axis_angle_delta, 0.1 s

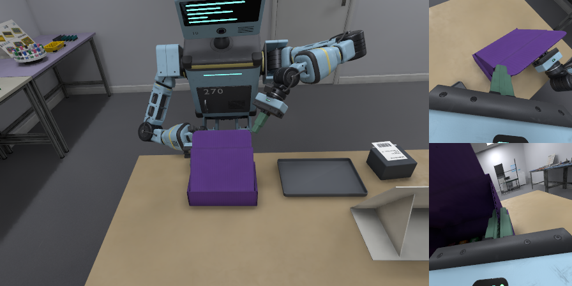R 555 -110 111, 99 -6 8, -6 -100 -6, 2. L 522 121 240, 48 -53 -70, -75 -66 -2, 0. Base. Camera 1321 47 782, -80 -8 -60, -5 100 -6

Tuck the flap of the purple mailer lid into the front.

right position: 0.0 -0.1 -0.3; rotation: 0.21 0.97 0.10 0.9; gripper: 0.0
left position: 0.5 -4.9 0.7; rotation: 0.72 0.69 0.01 6.3
base: 0.0 0.0 0.0
